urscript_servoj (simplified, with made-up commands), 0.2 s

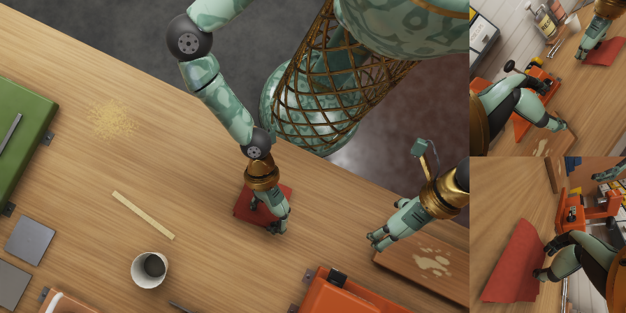R joints 71 29 70 90 14 26 -148, 471 -27 18, 49 -11 -86, 31 95 6, 39, tips 13 14 104, 18 65 105, 3 65 105. L joints 46 62 121 137 36 75 -123, 382 169 124, 5 -2 -100, -97 23 -6, 65, tips 13 0 104, 18 -78 105, 3 -78 105. Torso joints 799. Camera 478 -83 936, -10 -6 -99, -44 90 -1
right: servoj([1.2313, 0.5117, 1.2199, 1.5690, 0.2490, 0.4565, -2.5890])
right: rq_move(132)
right: set_thumb([0.013, 0.014, 0.104])
right: set_index([0.018, 0.065, 0.105])
right: set_middle([0.003, 0.065, 0.105])
left: servoj([0.8055, 1.0766, 2.1079, 2.3849, 0.6309, 1.3006, -2.1513])
left: rq_move(49)
left: set_thumb([0.013, 0.000, 0.104])
left: set_index([0.018, -0.078, 0.105])
left: set_middle([0.003, -0.078, 0.105])
set_torso([0.799])

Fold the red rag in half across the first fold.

right: servoj([1.2288, 0.5128, 1.2207, 1.5697, 0.2479, 0.4564, -2.5880])
right: set_middle([0.003, 0.064, 0.105])
